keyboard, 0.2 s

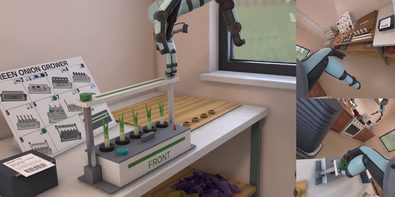R 61 184 1052, 0 100 1, 3 1 -100, 19, tips 14 23 104, 21 53 105, 5 56 105. L 64 38 428, 0 100 0, 98 0 22, 81, tips 13 10 103, 18 -89 104, 3 -90 105. Base. Camera 421, -1 25 97, 100 5 0

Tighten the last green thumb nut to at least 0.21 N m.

R> r1 e16 x14 thumb -1 -14 7 index 1 6 3 middle 0 7 3
